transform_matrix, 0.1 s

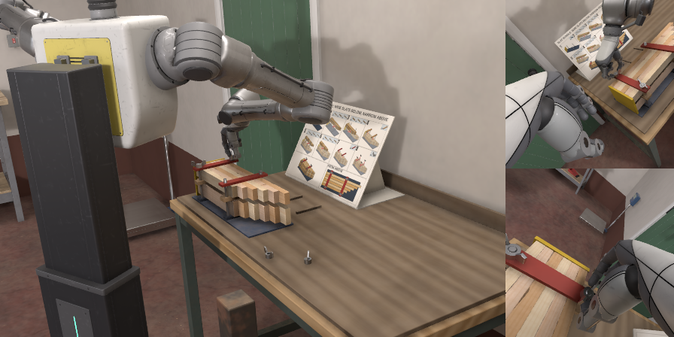R 600 75 142, -1 0 -100, 53 85 -1, 12, tips 16 31 123, 18 70 124, 7 47 80, -11 43 72. L 522 339 315, -7 -7 -99, -66 75 0, 40, tips 14 -23 135, 24 -79 136, 6 -79 135, -11 -79 132. Base. Camera -938 -1058 716, 78 54 -31, 54 -84 -8
right matrix: -0.848 0.530 -0.007 0.600 0.530 0.848 -0.004 0.075 0.004 -0.007 -1.000 0.142; gripper: 0.012; thumb: 0.016 0.031 0.123; index: 0.018 0.070 0.124; middle: 0.007 0.047 0.080; ring: -0.011 0.043 0.072
left matrix: -0.751 -0.656 -0.074 0.522 -0.653 0.755 -0.067 0.339 0.100 -0.002 -0.995 0.315; gripper: 0.040; thumb: 0.014 -0.023 0.135; index: 0.024 -0.079 0.136; middle: 0.006 -0.079 0.135; ring: -0.011 -0.079 0.132
base: 0.000 0.000 0.000

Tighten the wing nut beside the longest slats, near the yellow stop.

right matrix: -0.761 0.649 0.004 0.601 0.649 0.761 -0.005 0.075 -0.006 -0.002 -1.000 0.141; gripper: 0.011; thumb: 0.017 0.031 0.123; index: 0.018 0.071 0.124; middle: 0.006 0.047 0.081; ring: -0.012 0.043 0.071
left matrix: -0.751 -0.656 -0.074 0.522 -0.653 0.755 -0.066 0.339 0.099 -0.002 -0.995 0.314; thumb: 0.014 -0.022 0.134; middle: 0.006 -0.078 0.135
base: 0.000 0.000 -0.001
